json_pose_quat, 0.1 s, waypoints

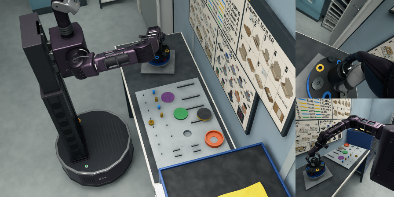R 516 79 151, 0 1 -100, 49 87 0, 60, tips 12 3 104, 20 76 105, 6 75 105, -8 34 55, -18 33 50. Base. Camera 129 -1400 1577, 12 61 -78, 96 -28 -7
{"arm": {"position": [0.516, 0.079, 0.151], "rotation": [0.003, -0.255, -0.967, -0.003], "gripper": 0.060, "thumb": [0.012, 0.003, 0.104], "index": [0.020, 0.076, 0.105], "middle": [0.006, 0.075, 0.105], "ring": [-0.008, 0.034, 0.055], "little": [-0.018, 0.033, 0.050]}, "base": [0.000, 0.000, 0.000]}

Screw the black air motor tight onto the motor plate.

{"arm": {"position": [0.515, 0.079, 0.151], "rotation": [0.003, -0.256, -0.967, -0.002], "gripper": 0.043, "thumb": [0.013, 0.012, 0.104], "index": [0.020, 0.068, 0.105], "middle": [0.006, 0.066, 0.105], "ring": [-0.008, 0.034, 0.056]}}
